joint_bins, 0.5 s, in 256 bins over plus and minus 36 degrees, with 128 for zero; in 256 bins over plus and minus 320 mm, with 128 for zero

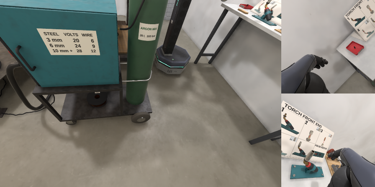R joints -13 27 22 134 -24 -101 -1, 438 -311 1127, 29 -16 -94, 82 -47 34, 96, tips 15 -12 123, 24 106 124, 7 106 125, -10 41 66, -21 39 60. L joints -44 92 51 113 -69 -115 -64, 439 203 1231, 0 0 -100, -99 17 0, 96, tips 15 12 123, 21 -106 124, 4 -106 125, -13 -107 122, -28 -104 102. Torso joints 655. Base. Camera -824 -1504 1193, 17 60 -78, 98 -13 12

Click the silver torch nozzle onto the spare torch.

128 126 128 130 129 129 128 255 128 128 128 128 128 128 128 128 128 128 128 128 128 128 128 128 128 128 128 128 128 128 255 128 128 128 128 128 128 128 128 128 128 128 128 128 128 128 128 128 128 128
